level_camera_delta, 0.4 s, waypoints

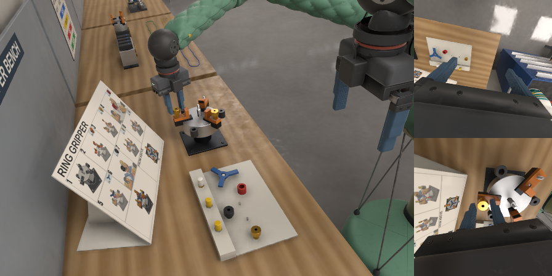R -154 532 869, 0 100 0, 81 0 58, 31. L 216 311 418, 0 100 0, 24 0 -97, 110. Camera 686, -6 61 79, 99 10 0

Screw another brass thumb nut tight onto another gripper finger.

R500500500500396500500 L500500500500500500500
